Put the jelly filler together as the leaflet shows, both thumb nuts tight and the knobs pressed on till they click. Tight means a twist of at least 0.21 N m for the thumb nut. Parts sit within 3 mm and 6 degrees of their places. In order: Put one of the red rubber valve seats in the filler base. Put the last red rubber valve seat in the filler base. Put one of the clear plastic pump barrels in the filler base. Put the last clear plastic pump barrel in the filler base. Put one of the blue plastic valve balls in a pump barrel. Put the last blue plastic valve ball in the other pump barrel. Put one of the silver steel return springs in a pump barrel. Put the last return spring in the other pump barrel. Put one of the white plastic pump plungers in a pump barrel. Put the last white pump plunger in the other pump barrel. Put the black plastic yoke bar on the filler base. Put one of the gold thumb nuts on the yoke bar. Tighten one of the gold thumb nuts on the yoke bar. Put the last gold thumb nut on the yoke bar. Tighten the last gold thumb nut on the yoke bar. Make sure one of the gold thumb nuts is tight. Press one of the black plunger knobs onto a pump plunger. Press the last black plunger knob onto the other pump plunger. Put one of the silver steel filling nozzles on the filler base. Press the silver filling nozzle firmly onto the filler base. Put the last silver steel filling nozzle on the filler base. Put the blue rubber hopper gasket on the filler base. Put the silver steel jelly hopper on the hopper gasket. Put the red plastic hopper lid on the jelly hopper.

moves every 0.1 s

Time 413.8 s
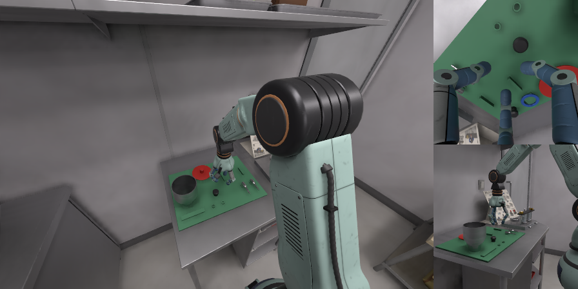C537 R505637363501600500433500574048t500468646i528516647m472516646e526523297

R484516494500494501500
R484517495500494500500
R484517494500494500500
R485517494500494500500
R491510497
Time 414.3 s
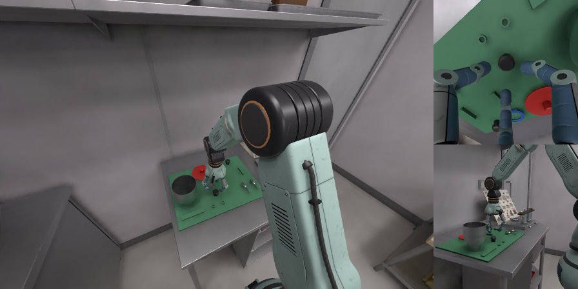C537 R497646360501600500425501566048t500468646i528516647m472516646e522526300

hold
R500500500500500501500
hold
hold
R500507501
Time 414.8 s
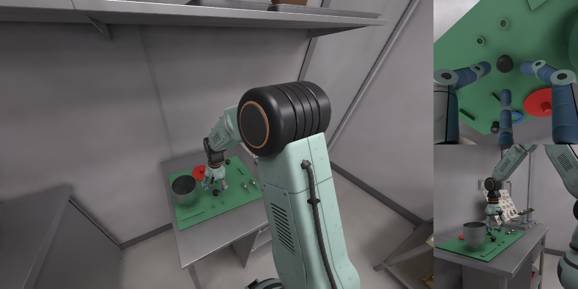C537 R496647361500600500425500566048t500468646i528516647m472516646e521526301

R501515501
R501519501
R500518500
R500514500
R500510500
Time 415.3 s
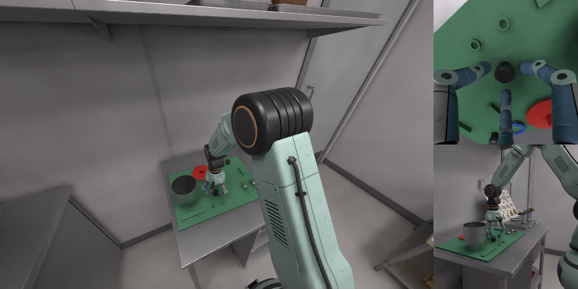C537 R497655361500600500425500566048t500468646i528516647m472516646e520529305

R501508500
R500508499
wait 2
R500500500
hold
Rt500506500i495497500m504497500
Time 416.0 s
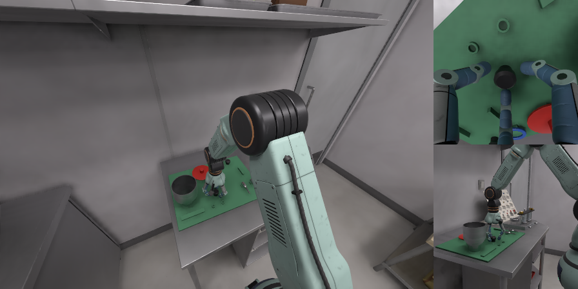C537 R497658361500600500425500566048t500468646i528516647m472516646e519531307

Rt500512500i490494500m509494500
Rm509494500
Rt500503499i495497498m504498499
Rt500512495i483490492m516491493
Rt500519491i476486486m523487487
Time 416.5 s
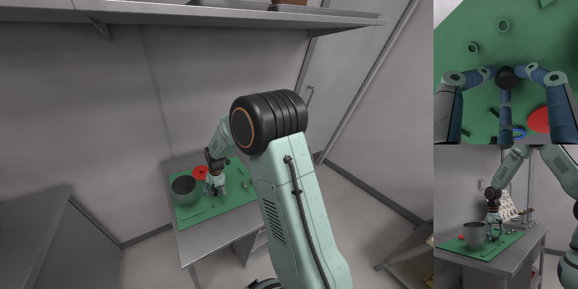C537 R497658361500600500425500566028t500478646i519511646m480511646e519531307

Rt500522489i473485484m527485484
Rt500523488i472484482m528485482
Rt500521489i474485483m527485483
Rm526486484
Rt500519490i475486485m525486485
hold
R500497500i476486486m524487486
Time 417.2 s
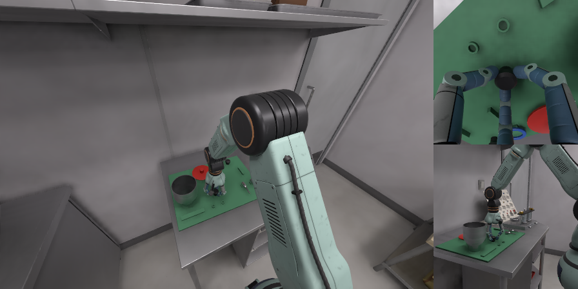C537 R497658361500600500425500566025t500480645i518510645m481510645e519531307

R500494500t500518491i477486486
R500493500
R501491500
R505485502
R510478503
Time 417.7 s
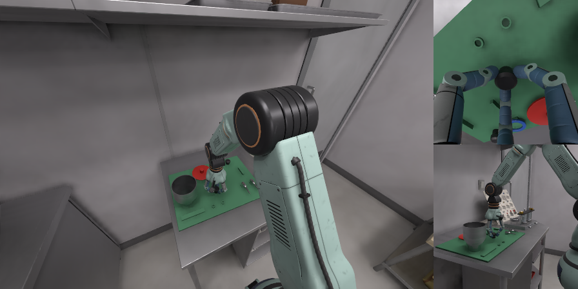C537 R498652361500600500425500566025t500480645i518510646m481510645e520528304

R512475504
R512476504
R512477504
R515478505
R522480508
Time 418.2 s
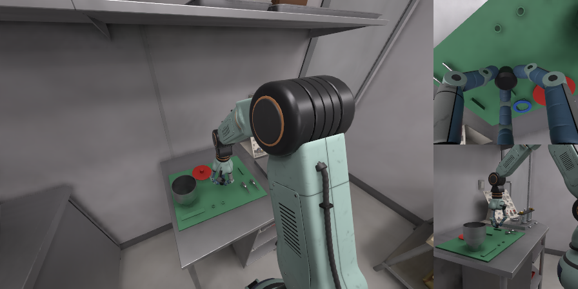C537 R506639364500600500425500566025t500480645i518510646m481510645e526523298

R529484509
R534485510
R535486510
R535486510
R536486510
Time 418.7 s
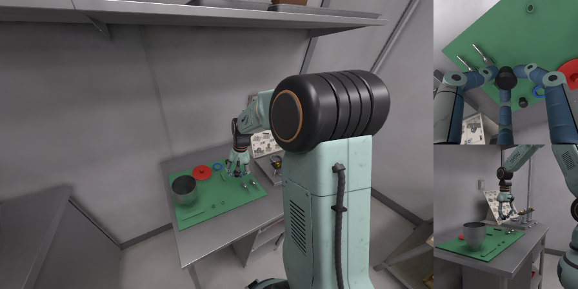C537 R524631369500600500425500566025t500480645i518510646m481510645e532521296

R536486510
R535486511
R535487511
R535487511
R535487511
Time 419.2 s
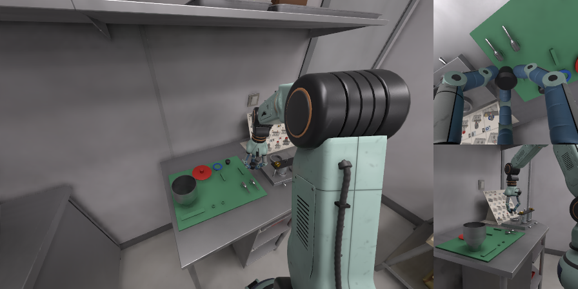C537 R544623374500600500425500566025t500480645i518510646m481510645e538521297

R535487511
R536488511
R536490511
R538492513
R540495514
